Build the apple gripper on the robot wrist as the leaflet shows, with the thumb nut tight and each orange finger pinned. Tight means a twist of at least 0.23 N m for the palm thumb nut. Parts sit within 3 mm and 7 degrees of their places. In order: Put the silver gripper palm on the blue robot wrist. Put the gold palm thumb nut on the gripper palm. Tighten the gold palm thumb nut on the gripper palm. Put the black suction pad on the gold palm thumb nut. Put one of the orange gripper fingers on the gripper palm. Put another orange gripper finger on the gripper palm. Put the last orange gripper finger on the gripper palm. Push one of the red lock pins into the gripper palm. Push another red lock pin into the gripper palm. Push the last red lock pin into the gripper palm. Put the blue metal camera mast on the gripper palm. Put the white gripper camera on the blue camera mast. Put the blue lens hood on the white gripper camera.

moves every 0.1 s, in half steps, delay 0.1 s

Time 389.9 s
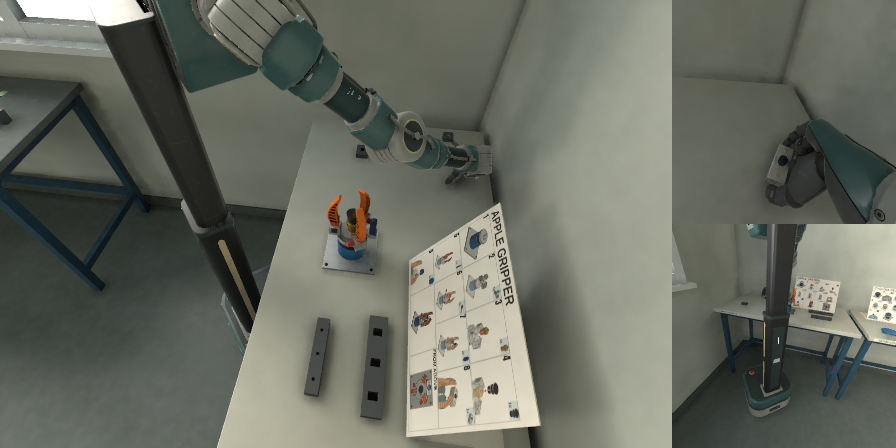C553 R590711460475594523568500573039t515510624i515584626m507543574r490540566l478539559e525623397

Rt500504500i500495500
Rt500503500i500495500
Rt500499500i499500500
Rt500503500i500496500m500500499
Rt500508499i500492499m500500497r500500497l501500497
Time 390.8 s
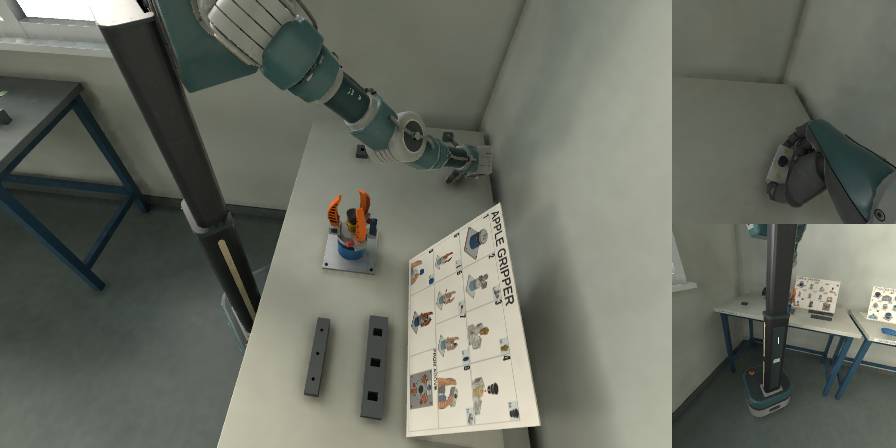C553 R590711460475594523568500573033t515513624i515580625m507543570r490540563l479539556e525623397

Rm500500497r500500497
Rt500510499m500500497r500500497l500500498
hold
Rm500500497r500501497l500500498
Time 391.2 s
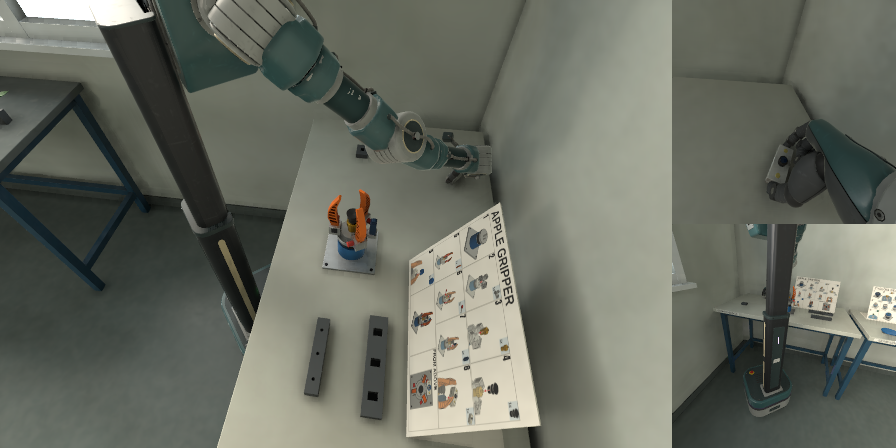C553 R590711460475594523568500573033t515513624i515580625m507543567r490540560l479540554e525623397

hold
R494494500
Rm500501498r499501499l500501499
hold
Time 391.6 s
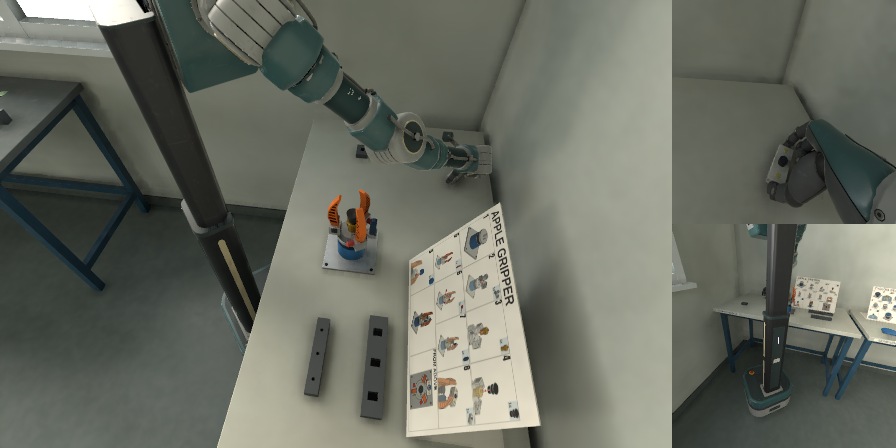C553 R590711460475594523568500573033t515513624i515580625m507544564r490541557l479540552e525624396

hold
R491474498500498500500m500501500r500502499l500501500
R481450494500494500500
R456442480500486500500e496502402
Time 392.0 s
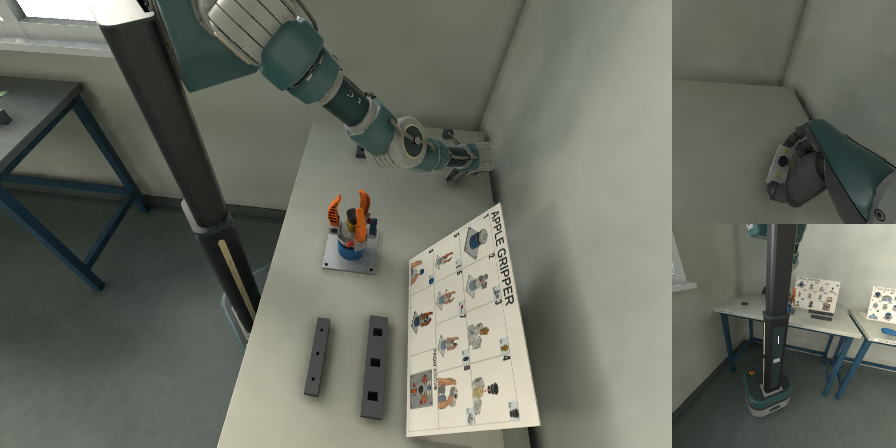C553 R589707460475594523567500574034t515513624i515580625m507545563r490543556l478541551e525624393

R432444471500478500500
R417444466499474499500
R413442465499474499500
R415440467500474500500
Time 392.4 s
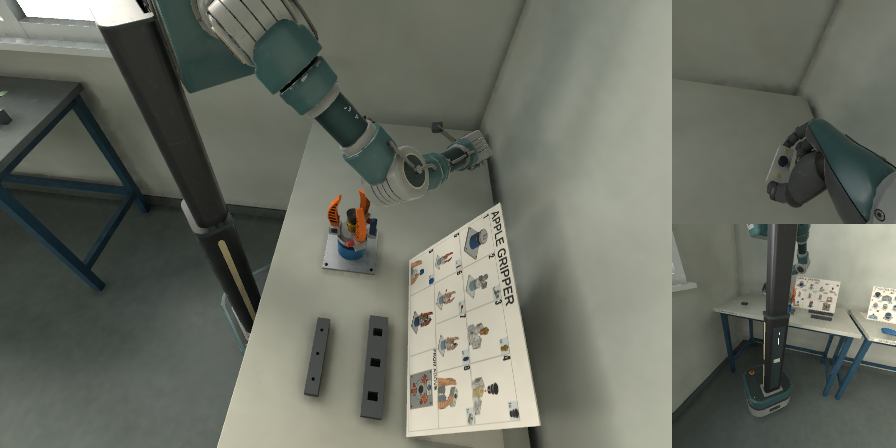C553 R575695453473595518555500584034t515513624i515580625m507545563r490543556l478542551e522624371

R418440469500472500500
R420442469500472500500
R419446468500474500500
R420446469500474500500
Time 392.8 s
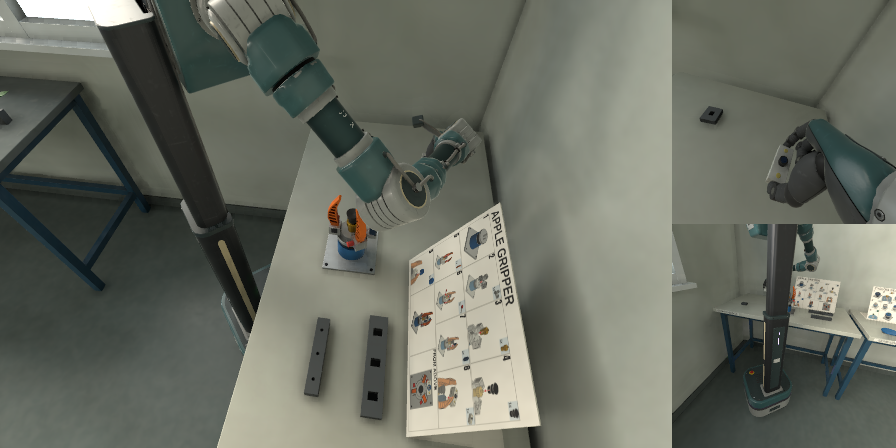C553 R555682445472595511535500594034t515513624i515580625m507545563r490543556l478542551e519617350

R423448475500474500500
R437458481500478500500
R451468486500484500500e503474476
R468480490499490501500
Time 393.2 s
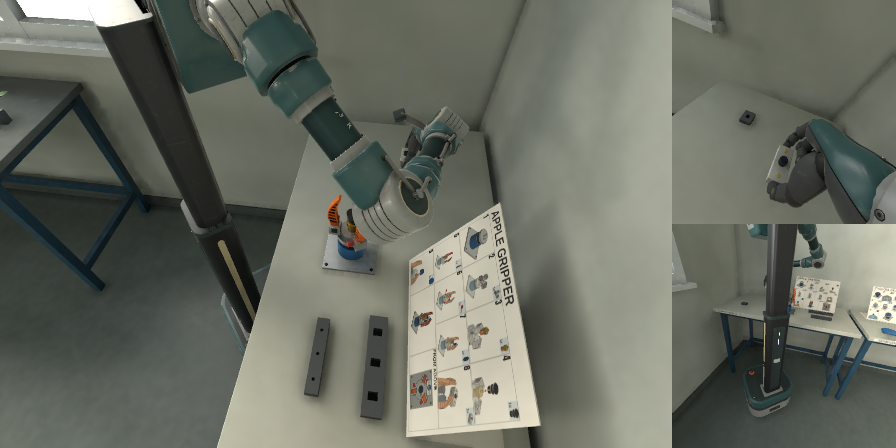C553 R541673440471596506520500598034t515513624i515580625m507545563r490543556l478542551e518611341

R481488497499494501500
R490496499
hold
hold
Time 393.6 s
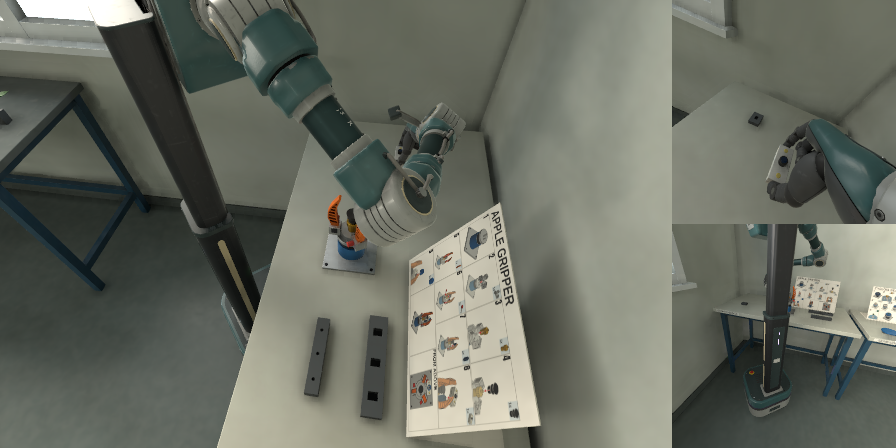C553 R539671439470595505517500598034t515513624i515580625m507545563r490543556l478542551e518609340

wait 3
R499500501
hold
R499500501
hold
hold
B499499500
B495494500
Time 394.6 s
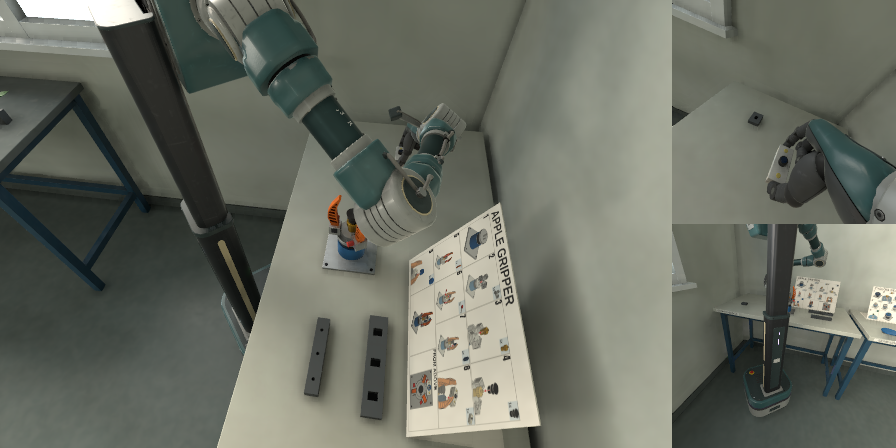C553 R539672439470595505517500598034t515513624i515580625m507545563r490543556l478542551e518610340

B487486501
B478475501
R495498493501500499500 B471466501
B466460501
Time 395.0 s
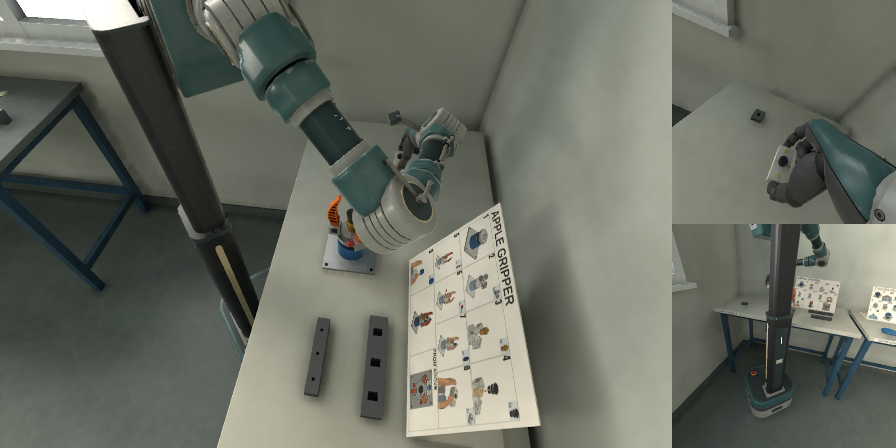C553 R538672430470595504517501599034t515513624i515580625m507545563r490543556l478542551e516609327

B464458502
B464459502
B468463501
B474470501
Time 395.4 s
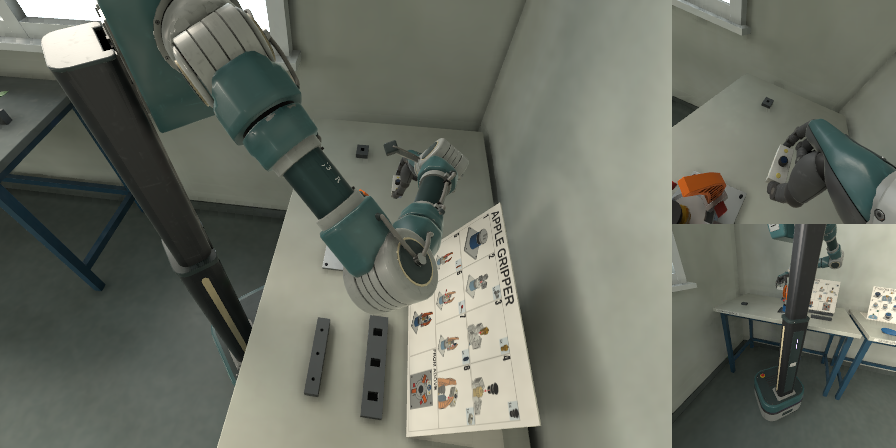C553 R534672409470595505517500599034t515513624i515580625m507545563r490543556l478542551e513610310

B481479501
B490489501
hold
hold
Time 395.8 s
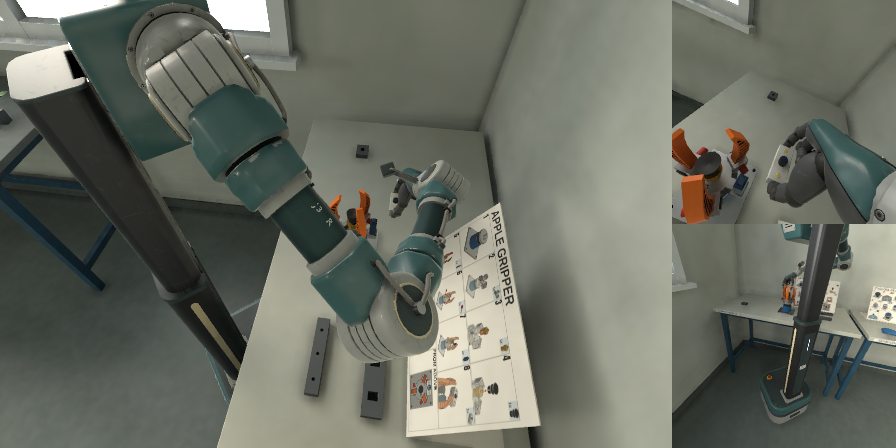C553 R532672396471595505517500599034t515513624i515580625m507545563r490543556l478542551e511610298

hold
hold
hold
hold
